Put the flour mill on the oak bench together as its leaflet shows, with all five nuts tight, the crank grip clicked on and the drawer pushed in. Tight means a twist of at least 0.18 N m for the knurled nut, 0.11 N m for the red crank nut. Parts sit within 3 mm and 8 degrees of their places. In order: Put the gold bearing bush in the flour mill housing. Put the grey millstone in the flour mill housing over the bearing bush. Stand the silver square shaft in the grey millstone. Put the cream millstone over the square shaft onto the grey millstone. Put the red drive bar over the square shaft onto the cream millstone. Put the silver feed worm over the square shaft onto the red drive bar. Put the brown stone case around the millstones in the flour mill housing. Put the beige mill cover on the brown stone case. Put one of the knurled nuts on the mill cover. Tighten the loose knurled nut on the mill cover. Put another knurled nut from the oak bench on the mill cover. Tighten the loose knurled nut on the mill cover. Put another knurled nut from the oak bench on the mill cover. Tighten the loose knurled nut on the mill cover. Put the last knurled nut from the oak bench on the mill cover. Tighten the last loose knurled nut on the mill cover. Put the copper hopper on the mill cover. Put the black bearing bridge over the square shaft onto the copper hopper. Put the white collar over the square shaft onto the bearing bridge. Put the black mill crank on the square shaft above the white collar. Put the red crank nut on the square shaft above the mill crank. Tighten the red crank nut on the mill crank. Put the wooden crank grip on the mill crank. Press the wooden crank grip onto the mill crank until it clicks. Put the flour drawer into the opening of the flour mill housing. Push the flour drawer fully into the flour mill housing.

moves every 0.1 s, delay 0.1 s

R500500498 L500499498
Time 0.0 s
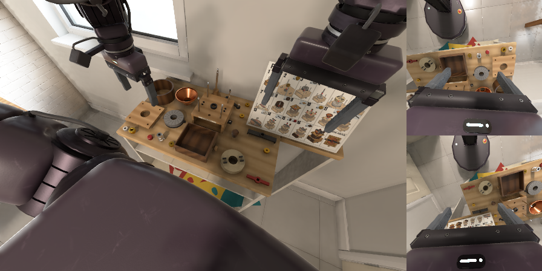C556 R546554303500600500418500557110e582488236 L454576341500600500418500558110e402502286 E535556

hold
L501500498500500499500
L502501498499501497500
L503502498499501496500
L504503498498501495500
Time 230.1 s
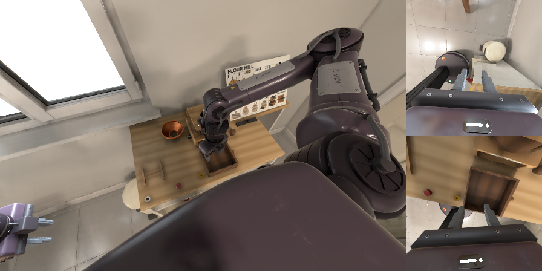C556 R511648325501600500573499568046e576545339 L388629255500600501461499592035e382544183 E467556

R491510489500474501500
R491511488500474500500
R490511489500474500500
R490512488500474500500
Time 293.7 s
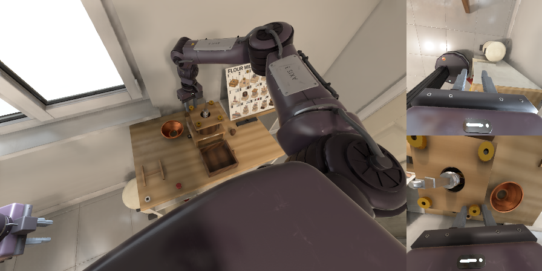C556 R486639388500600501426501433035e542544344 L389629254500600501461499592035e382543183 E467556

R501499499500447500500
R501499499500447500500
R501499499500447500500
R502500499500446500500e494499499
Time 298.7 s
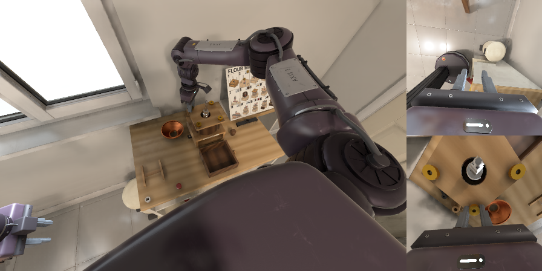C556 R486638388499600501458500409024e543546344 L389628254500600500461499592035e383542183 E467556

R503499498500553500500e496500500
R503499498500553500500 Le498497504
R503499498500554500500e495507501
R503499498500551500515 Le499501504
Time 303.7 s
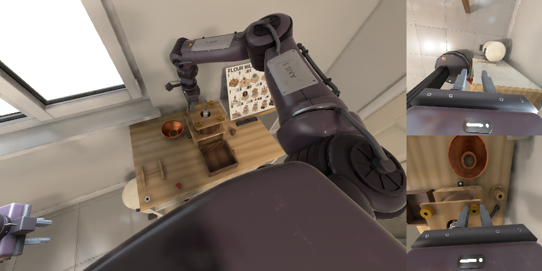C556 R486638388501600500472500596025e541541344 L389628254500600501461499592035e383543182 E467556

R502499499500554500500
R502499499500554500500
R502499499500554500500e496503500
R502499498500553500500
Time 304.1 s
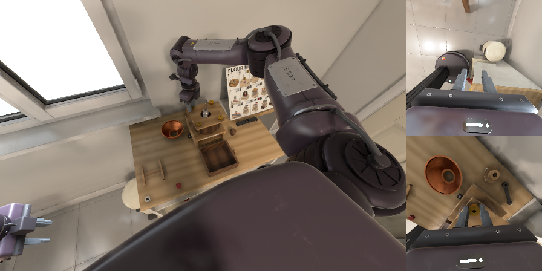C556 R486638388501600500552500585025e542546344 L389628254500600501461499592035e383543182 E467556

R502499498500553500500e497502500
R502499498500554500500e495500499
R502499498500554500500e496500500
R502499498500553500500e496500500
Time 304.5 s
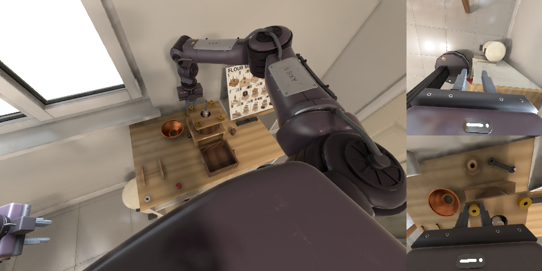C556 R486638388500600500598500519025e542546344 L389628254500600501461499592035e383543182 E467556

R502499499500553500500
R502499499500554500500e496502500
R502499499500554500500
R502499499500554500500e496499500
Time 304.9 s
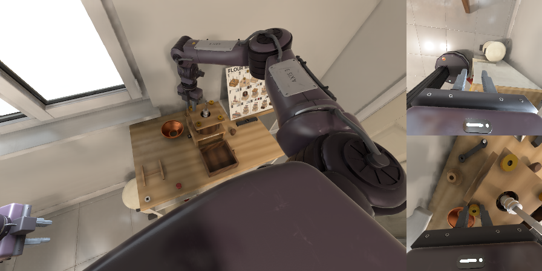C556 R486638388500600500574500432025e543547344 L389628254500600501461499592035e383543182 E467556

R502499499500554500500
R502499499500554500500e496501500
R502499499500554500500e497499501
R502499499500553500500e497500501
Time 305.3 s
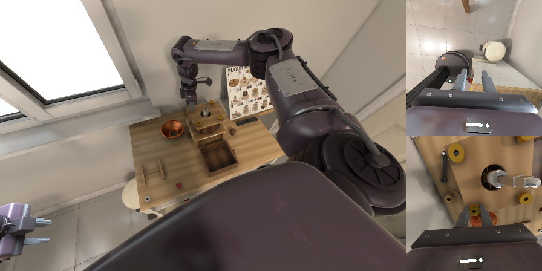C556 R486638388500600500499500400025e543547344 L389628254500600501461499592035e383544182 E467556

R502499499500554500500e495499500
R502499499500554500500
R502499499500554500500e495502499
R502499499500550500500
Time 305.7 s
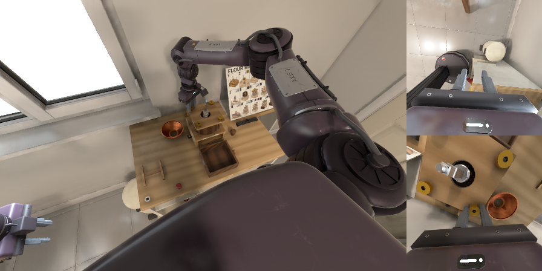C556 R486639388500600501433500425025e543548344 L389628254500600501461499592035e383544183 E467556

R502499499500531500500e496500500
R502499500500512500500
hold
hold
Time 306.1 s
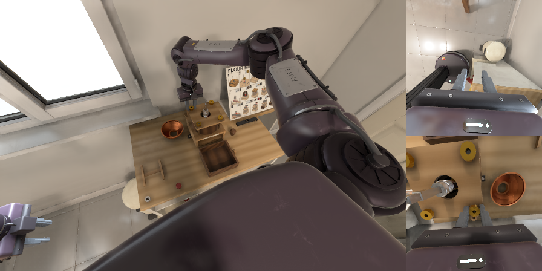C556 R486639388500600500407500464024e543547344 L389628254500600501461499592035e383543183 E467556

R502499500501501500514
R502499500501501500511
R502499500500501500500
hold
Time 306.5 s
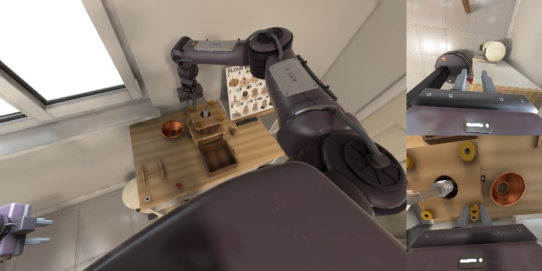C556 R486639388500600501407500464025e543547345 L389628254500600501461499592035e383543183 E467556

hold
hold
hold
R501494498
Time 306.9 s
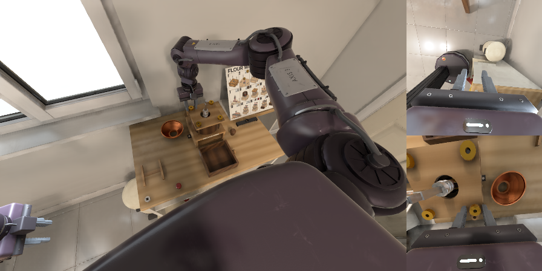C556 R486639388500600501406500465035e542547344 L389628254500600501461499592035e382543183 E467556

R500487498
R499479497501499500500e498486499
R496476493502497500500e497478498
R487486482505490499500e496479497
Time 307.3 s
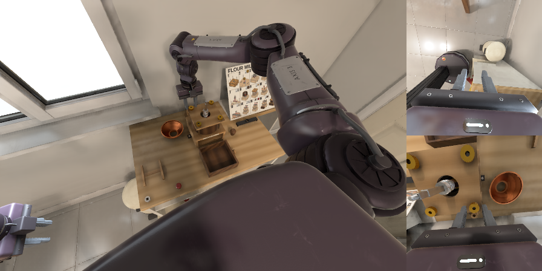C556 R485632387500600502407501464035e544540344 L389628254500600501461499592035e382543182 E467556

R478500472509482498491
R477508471510478497500
R478511474511477496500
R481513476511478495500
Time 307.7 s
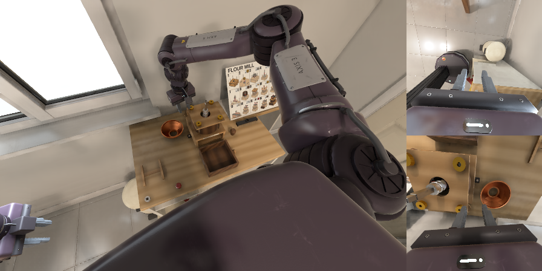C556 R477631378501599513418509444035e542537344 L389628255500600501461499592035e382543183 E467556

R482514478511478494500
R483514479511478493500e470500495
R483514479511478492500e466501493
R483516480511478491500e463506491
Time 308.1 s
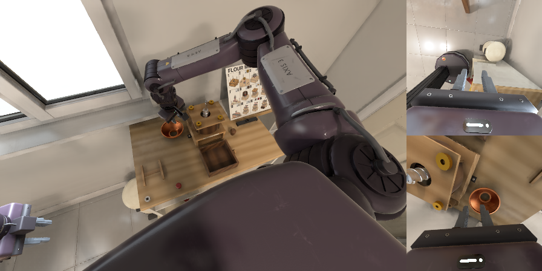C556 R469638368503595531443527422026e532537342 L389628254500600501461499592035e382543183 E467556

R484519479511479490500e461508488
R485522481510481490500
R487525483509483490500
R491525488507487492500
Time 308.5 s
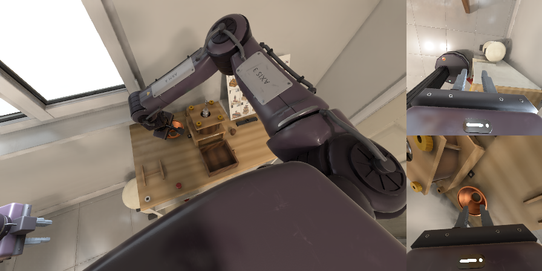C556 R461647359505588547475547415026e516540337 L389628255500600501461499592035e383543183 E467556

R495522493504492495500
R499516496502496498500e492519496 Le499498503
R501510498e499515501
R502505500500500500500e500509499
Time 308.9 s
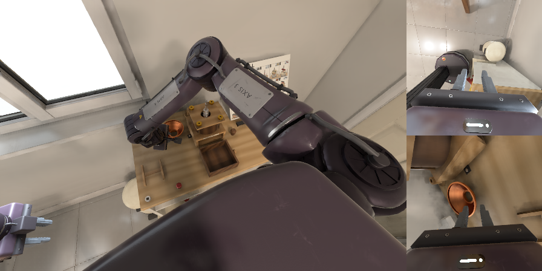C556 R458657356505584554492555417026e507548333 L389628255500600501461499592035e383543183 E467556

Re499503501
hold
hold
R502499499
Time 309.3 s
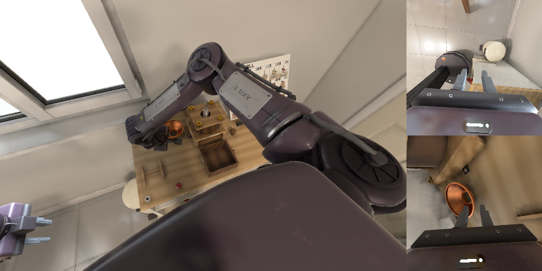C556 R457658356505584554492555417026e507550333 L389628255500600501461499592035e383543183 E467556

hold
hold
hold
hold
R501503503
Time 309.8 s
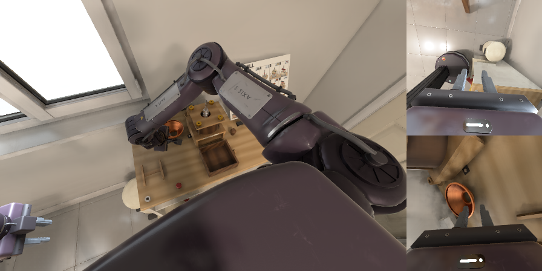C556 R458658356505584554492555417026e507550333 L389628255500600501461499592035e383543183 E467556

R500508508
R501514511e502517500
R502517512e506521502
R503516511e507521502
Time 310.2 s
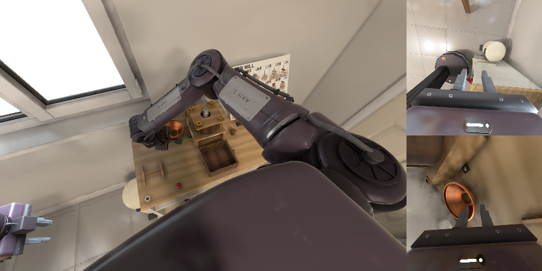C556 R457663359505584554492555417026e508554334 L389628255500600501461499592035e383543183 E467556

R503512509e506518501
R502508505
R501504503
R501501501
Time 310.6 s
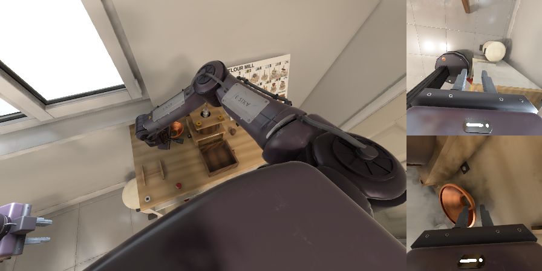C556 R458668363505584554492555417026e510561334 L389628255500600501461499592035e383543183 E467556

hold
R502500499500500500474
hold
hold
hold
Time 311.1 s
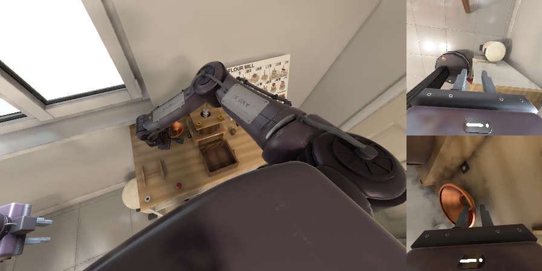C556 R458668363505584554492555417024e510561334 L389628255500600501461499592035e383543183 E467556

hold
hold
hold
hold
R501493500
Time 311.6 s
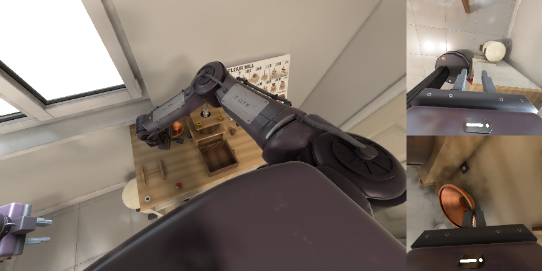C556 R458668363505584554492555417006e510561334 L389628255500600501461499592035e383543183 E467556

R501485500
R502472500
R502461499
R502453499500499500500
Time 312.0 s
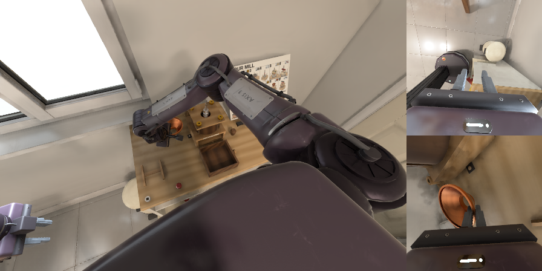C556 R458660363505584554492554416006e512557335 L389628255500600501461499592035e383543183 E467556

R503450500500498500500e510468505
R508449501500497500500
R513450501500497500500e520465505
R520453502500497500500e523462503
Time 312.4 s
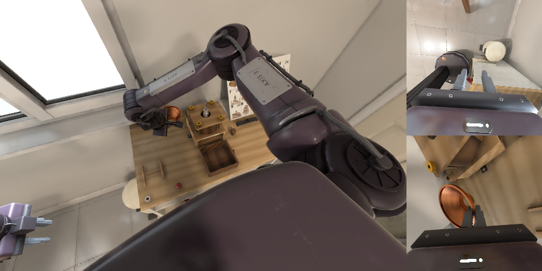C556 R461635363502584554496554416006e521539339 L389628255500600501461499592035e383543183 E467556

R526455503501496500500e527459500
R532459503500496500500e534461498
R536463503500496499500e541471499
R540467504500495499500e547480499
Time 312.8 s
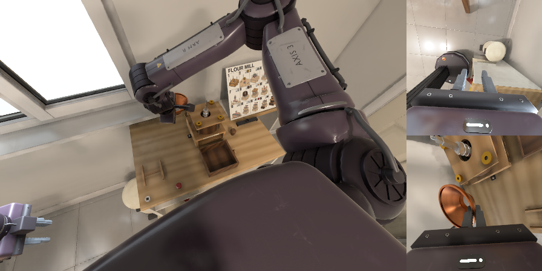C556 R471619364499584554500554416006e532526339 L389628255500600501461499592035e383543183 E467556

R542469505500496500500e552484496
R542470505500496500500
R542471504501496500500
R542475504501497500500
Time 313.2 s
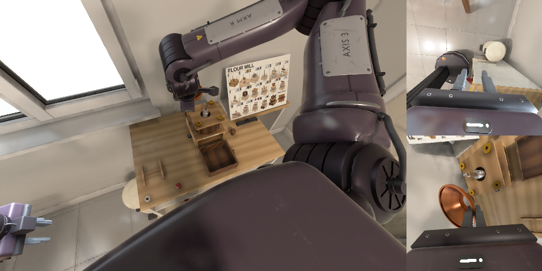C556 R489605367496584554507554416006e556518337 L389628255500600501461499592035e382543183 E467556

R540481504500498500500
R531494503500498500500
R521506502
R510510501
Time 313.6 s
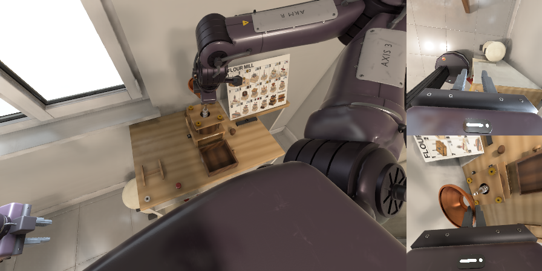C556 R504600368493584554509554416006e578522333 L388628255500600501461499592035e382543183 E467556

R502508499
R500504499
hold
hold
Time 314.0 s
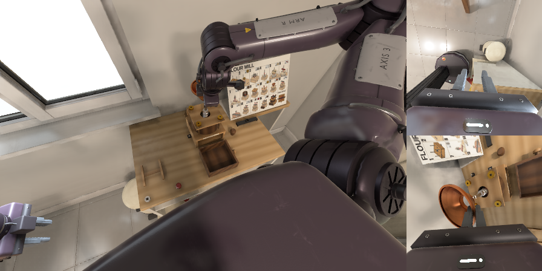C556 R505603369494584554510554417006e580525332 L389628255500600500461499592035e382543183 E467556

hold
hold
hold
hold
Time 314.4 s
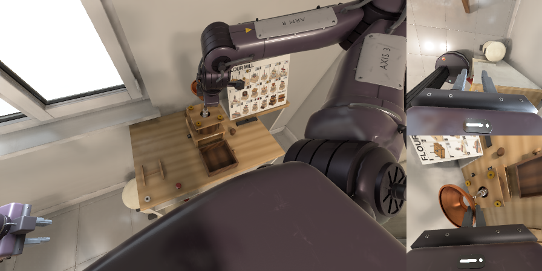C556 R505603369494584554509554417006e580525332 L388628255500600501461499592035e382543183 E467556

hold
R501505499
R502513499e495501503
R502521499
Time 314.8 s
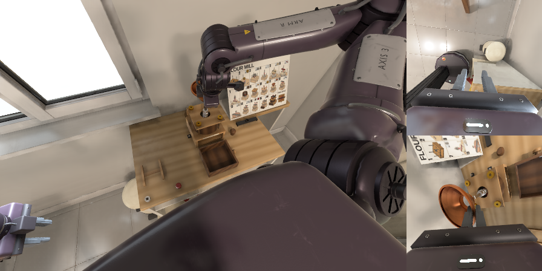C556 R505605369494584554509554416006e580525333 L388628255500600501461499592035e382543183 E467556

R501526499
R501529499
R502529499
R502528499e495519507
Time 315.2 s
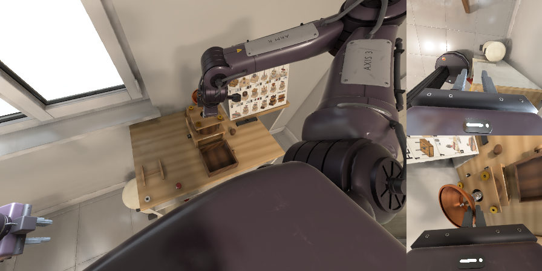C556 R506618369494584554510554417006e578528335 L388628255500600501461499592035e382543183 E467556

R502525499e498521506
R502519498e499517504
R501513499e499512503
R501511499e500511502
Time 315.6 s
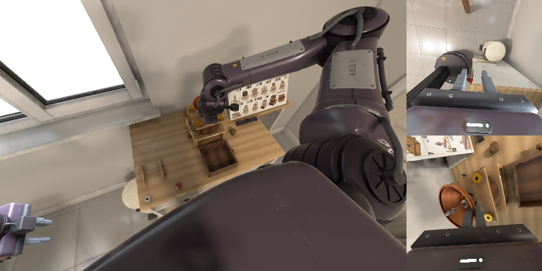C556 R506628368494584554510554417006e577536337 L388628255500600501461499592035e382543183 E467556

R501508499e499509502
R501507499e500508501
R501505499e498506502
R501502499e499504501
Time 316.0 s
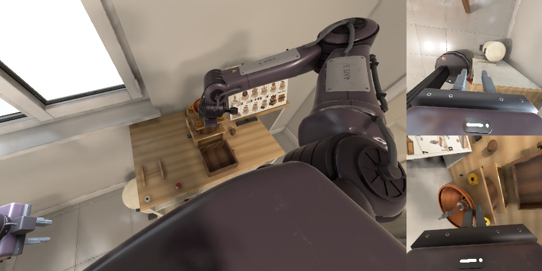C556 R506632369494584554510554417006e578540338 L388628255500600501461499592035e382543183 E467556

R501500499
hold
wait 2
R501497499500500500500
R500496499499500500500
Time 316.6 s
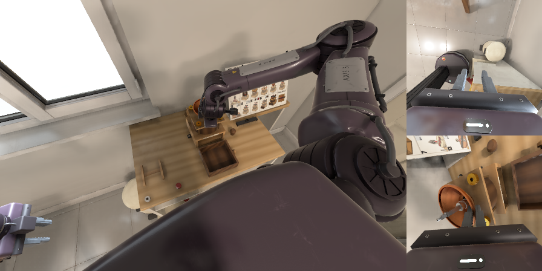C556 R506632368494584554510554417006e578541338 L388628255500600501461499592035e382543183 E467556

R500499499
R501501500
R501501499
R501500499
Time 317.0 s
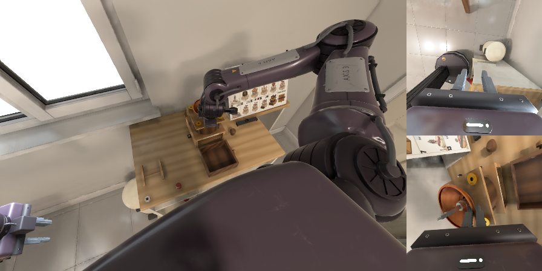C556 R506632369494585553510553416006e578541338 L388628255500600501461499592035e382543183 E467556

hold
hold
hold
R501500499500500500514
R501500499500500500512
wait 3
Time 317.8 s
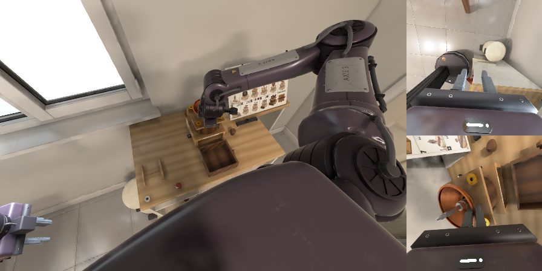C556 R506632369494585553510553416016e578541338 L388628255500600501461499592035e382543183 E467556

hold
R501496498
R501491494
R502484491
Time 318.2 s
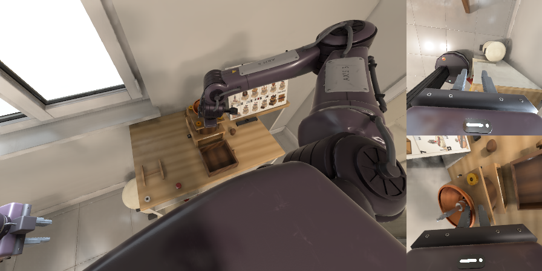C556 R506632368494585553510553416018e578541338 L388628255500600501461499592035e382543183 E467556

R502477490
R509479491499500500500
R521488494497499499500
R531499496495498498500
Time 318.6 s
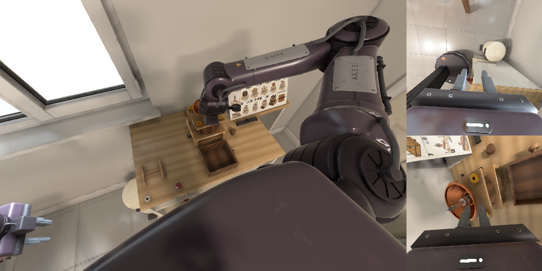C556 R508624365494585553510553416018e581539336 L389628255500600501461499592035e382543183 E467556

R538509497495498498500
R542516496494498498526
R545520496492497498500
R546522500490496498500
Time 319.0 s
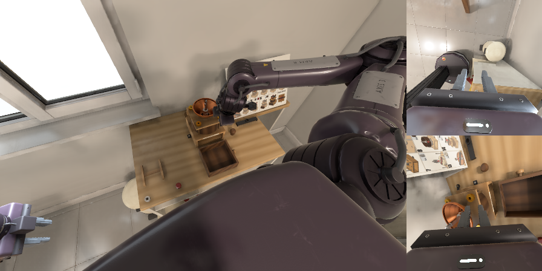C556 R523627363495589545514545412018e598545325 L388628255500600501461499592035e382543183 E467556

R545523506490496497500
R543523513490496497500
R539523520490496497500
R535522526490496497500
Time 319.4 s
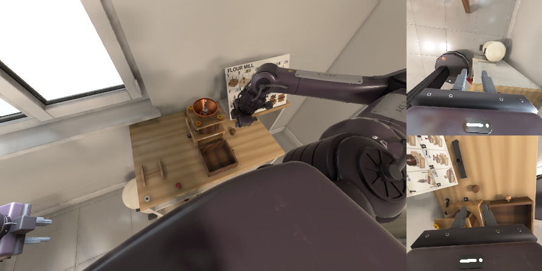C556 R542637366496595530521531407044e609552312 L388628255500600501461499592035e382543184 E467556

R531521531490495498500
R528519535490495498500
R525519536491496498500
R523520535492497498500
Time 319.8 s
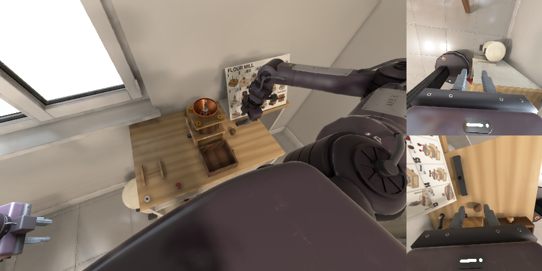C556 R558648382498599512529512405044e600549322 L388628255500600500461499592035e382543183 E467556

R521522533493497498500
R517521527495498499500
R513520520496498499500
R509517512
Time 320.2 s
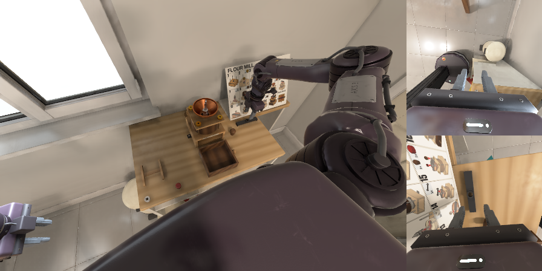C556 R566657395500600502533502406044e589550332 L388628255500600500461499592035e382543183 E467556

R504512504500500500500
R502506500e496510502
Re498506501
hold
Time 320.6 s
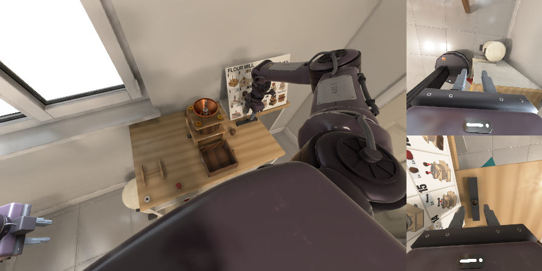C556 R568664398500600500535500406044e583555335 L388628254500600501461499592035e382543183 E467556

hold
hold
hold
hold
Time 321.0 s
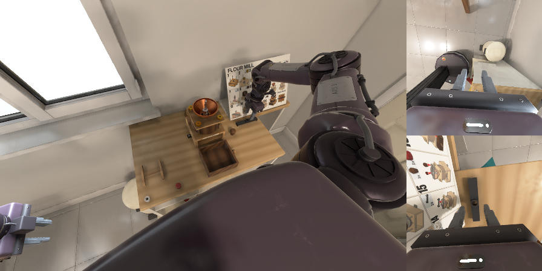C556 R568664398500600500534500406044e583555335 L388628255500600501461499592035e382543183 E467556

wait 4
R499499498
hold
R500498499
hold
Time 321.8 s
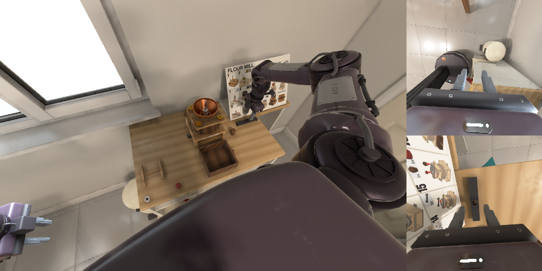C556 R568664398500600500534500406044e583555335 L388628255500600500461499592035e382543183 E467556

R500500499
R500505498
R499510497
R499516498
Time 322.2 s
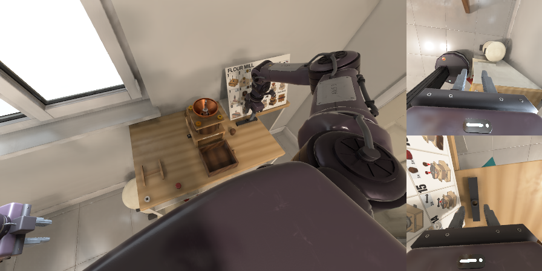C556 R568664398500600500534500406044e583555335 L388628255500600501461499592035e382543183 E467556

R500520499500499500500
R501519498
R500514498
R500509499
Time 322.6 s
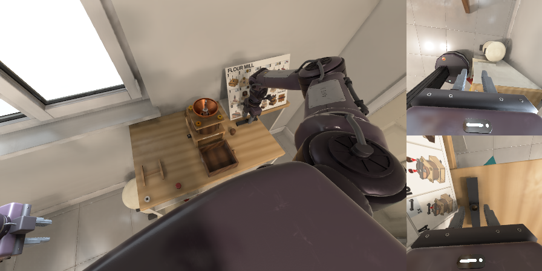C556 R568674398500600500535500406044e578561337 L388628255500600500461499592035e382543183 E467556

R501505499
hold
hold
R499499498500500500467
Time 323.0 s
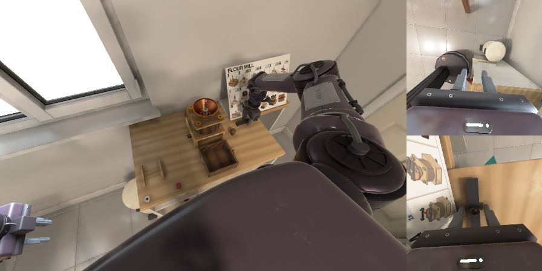C556 R568676398500600500535500406044e577562337 L388628255500600501461499592035e382543183 E467556

hold
R500499499
hold
hold
